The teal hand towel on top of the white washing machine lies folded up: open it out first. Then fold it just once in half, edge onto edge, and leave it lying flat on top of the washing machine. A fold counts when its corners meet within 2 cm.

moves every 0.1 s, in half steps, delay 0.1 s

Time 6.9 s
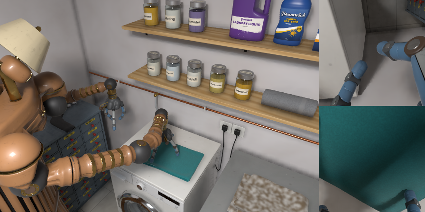C533 R499783544500600500413500549195t500390679i646500657m500609679r357500660e473694444 L414754596500600500400500491030t500525679i646500657m500475679r354500657e315712590

R497506497
R497506497
R499506499
R499508499
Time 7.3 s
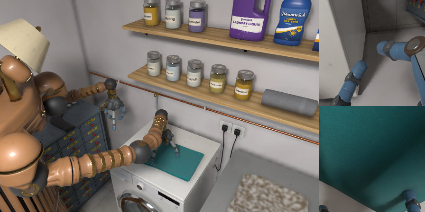C533 R499784544500600500413500549195t500390679i646500657m500609679r357500660e473695445 L414754596500600500400500491030t500525679i646500657m500475679r354500657e315712590

R499508499
R499506496
R499506496
R500508497
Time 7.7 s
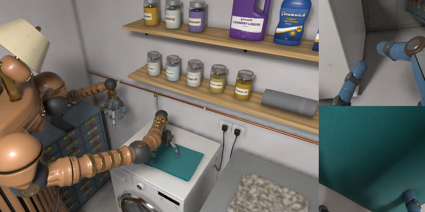C533 R499786544500600500413500549195t500390679i646500657m500609679r357500660e472695445 L414754596500600500400500491030t500525679i646500657m500475679r354500657e315712590

R499510499
R499500499
hold
hold
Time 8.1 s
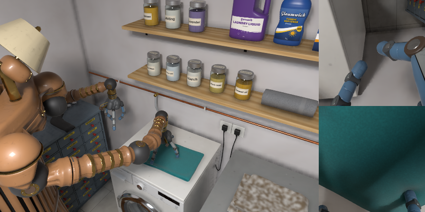C533 R499786544500600500413500549195t500390679i646500657m500610679r357500660e472695445 L414754596500600500400500491030t500525679i646500657m500475679r354500657e315712590

hold
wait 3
R497506497m499500500
R496512499
R489510506501496499500
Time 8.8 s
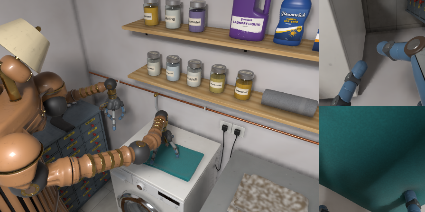C533 R499786544500600500413500549195t500390679i646500657m500610679r357500660e472696445 L414754596500600500400500491030t500525679i646500657m500475679r354500657e315712590

R479506516501492499500
R469508525500488500500
R462508532500486500500t500502501m500502500
R459506535500486500500
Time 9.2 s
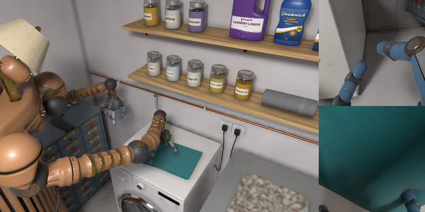C533 R496787546500600500411500545195t500389678i646500657m500608679r357500660e470696448 L415754596500600500400500491030t500525679i646500657m500475679r354500657e315712590

R460506534501486499500t500503501m500503499
R466508525501488499500t500503501
R476508516500490500500t500503501m500504498
R486506508t500503501
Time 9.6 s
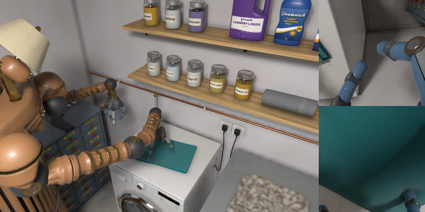C533 R488787554500600500406500535195t500389678i646500657m500608679r357500660e465696454 L414754596500600500400500491030t500525679i646500657m500475679r354500657e315712590

Rt500504501
hold
hold
R496480499t500507501m500494500r497500498 L507504493500502500500
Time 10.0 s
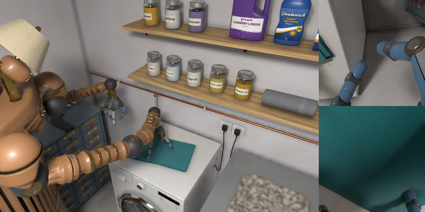C533 R487787555500600500406500533195t500390679i646500657m500610679r357500660e463696456 L414754596500600500400500491030t500525679i646500657m500475679r354500657e315712590

R494454497501502499500t500512500m500488500e520474492 L517508489500504500500
R501446493500512500500t500512500m500487500 L524510484500506500500
R508450486500522500500t500508500m500488500 L528510480500506500500
R511464483500528500500t500505500m500488500 L530512479501506499500
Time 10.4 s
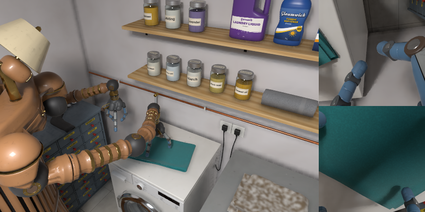C533 R487778555501600500408500539174t500403679i646500657m500597679r355500658e467692453 L419756594499600500400499495030t500525679i646500657m500475679r354500657e318713591

R513478479500532503500t500504500m500488500 L531512480501506499500
R513486479500534503500t500506500m500488500 L531512480500508500500
R514488477500534500500t500507500m500488500 L531512480500508500500
R520488463500534500500t500508500m500488500 L531512480500506500500
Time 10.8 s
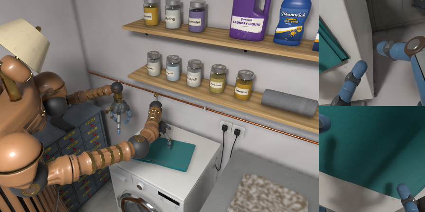C533 R490773551500600501419500558155t500409679i646500657m500584679r354500657e471690449 L425758590500600500400500499030t500525679i646500657m500475679r354500657e325714594

R528488446500534500500t500508500m500488500e534496455 L528512480500506500500
R535490436500534500500t500508500m500488500e537496443 L530512479501508499500
R538490431499534501500t500508500m500488500e534500438 L531512480500508497500
R537490426500534503500t500509500m500488500 L531512480499506499500
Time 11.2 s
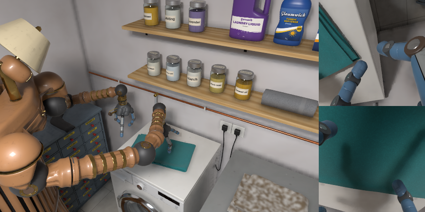C533 R496770541501600501438500578129t500420679i646500657m500569679r354500657e479690438 L433761586499600501400499505030t500525679i646500657m500475679r354500657e332715596

R538490425499534501500t500509500m500488500 L531512480500506500500
R540490426499534501500t500510500m500488500 L531512480501506499500
R538490428500534500500t500511500m500488500e524500439 L531512480501506499500
R538490428500534500500t500512500m500488500e521500439 L530512482500508500500
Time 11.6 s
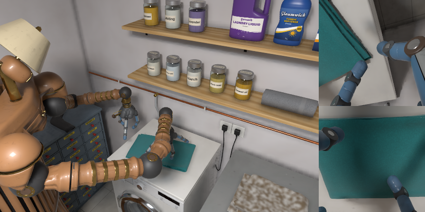C533 R507767523501600501464499593099t500433679i646500657m500552679r354500657e486692422 L441764582500600500401500510030t500525679i646500657m500475679r354500657e340717597

R540490426499534501500t500512500m500488500e517502441 L530512482500508500500
R540492426499534501500t500513500m500488500e514504443 L531514480500506500500
R540490426499534501500t500513500m500489500e513500442 L531512480501506499500
R540490426499534501500t500513500m500495500e511498443 L530512482501508499500
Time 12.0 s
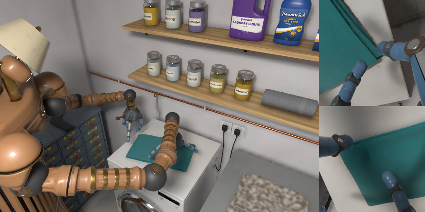C533 R516765507501600501491499600068t500450679i646500657m500538679r354500657e490693407 L448767578499600500401499516030t500525679i646500657m500475679r354500657e348717598

R538490428500534500500t500513500m500496500 L530512479499508499500
R538492428500534500500t500507499 L530512479499506499500
R538492425499534501500t500508496i496500503m500485494r503500503 L530512482501506499500
R537490426499534501500t500503500i499500500m500499500r499500500e503498446 L531514483501508499500
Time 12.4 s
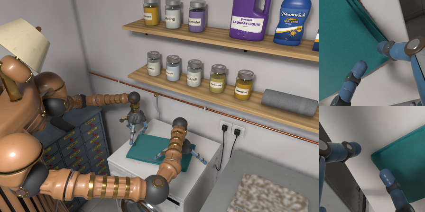C533 R525763491501600501518499598049t500464679i646500657m500532679r354500658e492694393 L455769574500600500402500521030t500525679i646500657m500475679r354500657e355718598

R538490428500534500500t500502500i501500500m500497499r501500500e503496449 L533514487500508500500
R540490426500534500500t500508497i497500503m500490495r503500502e501498451 L533514496500506500500
R538490428500534500500t500502501i501500499m500504502r499500499e500498452 L530514507500506497500
R538490428500534500500t500502499i499500501m500498499r497500497e497498455 L527512518500506497500e520514492
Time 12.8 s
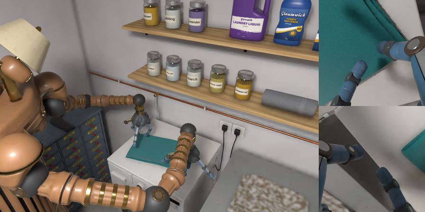C533 R534760475500600501544499590031t500471676i643500660m500522675r360500663e492694380 L463773572499600500404499527030t500525679i646500657m500475679r354500657e363718598

R540490426499534501500t500497503i503500498m500509504r492500493e497498458 L523510525501506499500e520526483
R540490426499534501500t500498501m500506502r495500496e496498459 L520512525501506499500e517516489
R537490429500534500500r495500496e494498460 L518512527501504499500e516500499
R528494443500526500500e496498470 L514508523501504499500
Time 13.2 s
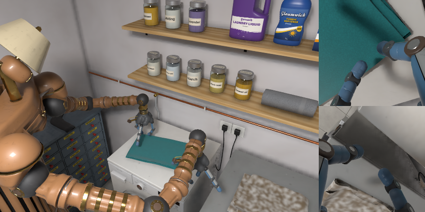C533 R543758459500600501566500575042t500469679i646500658m500530678r355500658e492694369 L468775578500600500405500531030t500525679i646500657m500475679r354500657e367721596

R518496462500518500500 L508504514
R507498482 L503502506
R501500493499502499500
L499500499
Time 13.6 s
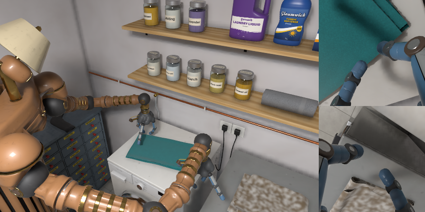C533 R547757452500600501574500567044t500468679i646500658m500531679r355500659e491694364 L470776581500600500406500533030t500525679i646500657m500475679r354500657e368720597

L499500499500500500500
L496504499
L479524507
L465540513
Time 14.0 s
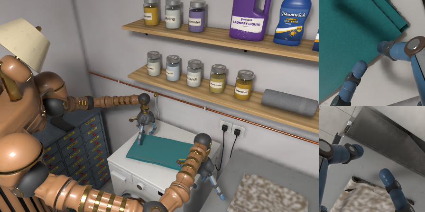C533 R547757452500600500574500567044t500468679i646500658m500531679r356500659e491694364 L470777582500600500406500533030t500525679i646500657m500475679r354500657e368721597

R497500497 L473532510
L489516503
L499506499
hold
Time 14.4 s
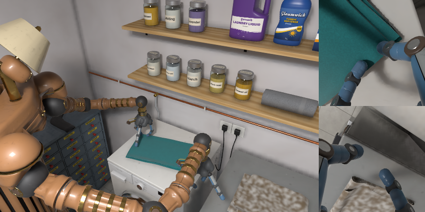C533 R547757452500600500574500567044t500468679i646500658m500531679r356500659e491694364 L465783584500600500406500533030t500525679i646500657m500475679r354500657e362723595

hold
hold
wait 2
L499502499
L499504499
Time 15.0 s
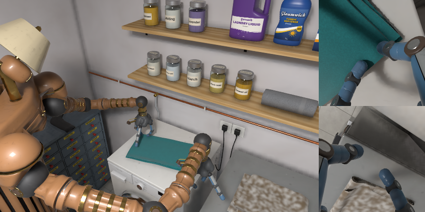C533 R547757452500600500574500567044t500468679i646500658m500531679r356500659e491694364 L465783584500600500405500533030t500525679i646500657m500475679r354500657e362723595

L499506499
L497506497
L497506497
L499506499
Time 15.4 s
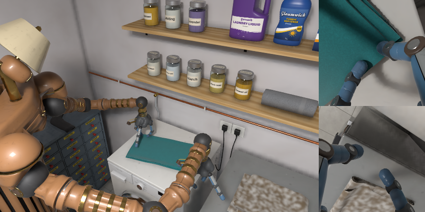C533 R547757452500600500574500567044t500468679i646500658m500531679r356500659e491694364 L465784584500600500405500533030t500525679i646500657m500475679r354500657e362724595

L499508499
L499508496
L497508497
L499508499
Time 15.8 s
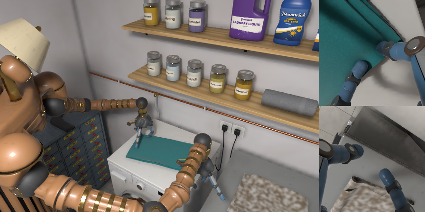C533 R547757452500600500574500567044t500468679i646500658m500531679r356500659e491694364 L465786584500600500405500533029t500524679i646500657m500476678r354500657e362724594

L499508499m500499501
L499510499t500501501
L499500499
Lt500502501
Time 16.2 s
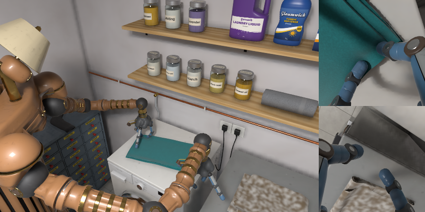C533 R547757452500600500574500567044t500468679i646500658m500531679r356500659e491694364 L465786584500600500405500533029t500524679i646500657m500476678r354500657e362724594

Lm501499501
hold
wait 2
L500500497
L500496497501500501500t500502501
